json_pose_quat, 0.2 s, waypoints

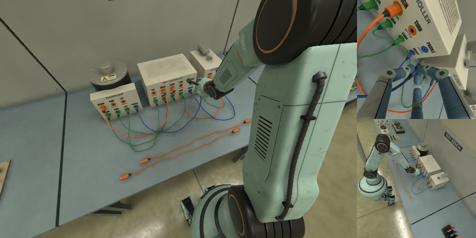R 530 -133 143, 73 -9 -67, 23 -90 37, 8, tips 0 -13 147, 8 5 145, -11 9 147. Base. Head -22 55. Camera 39 183 670, 53 -21 -82, -38 -93 0
{"arm": {"position": [0.530, -0.133, 0.143], "rotation": [0.129, 0.896, 0.184, 0.383], "gripper": 0.008, "thumb": [0.000, -0.013, 0.147], "index": [0.008, 0.005, 0.145], "middle": [-0.011, 0.009, 0.147]}, "base": [0.000, 0.000, 0.000], "head": [-0.385, 0.961]}

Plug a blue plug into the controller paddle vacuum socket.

{"arm": {"position": [0.568, -0.131, 0.127], "rotation": [0.112, 0.889, 0.221, 0.386], "gripper": 0.000, "thumb": [0.000, -0.008, 0.145], "index": [0.007, 0.004, 0.144], "middle": [-0.006, 0.004, 0.144]}}
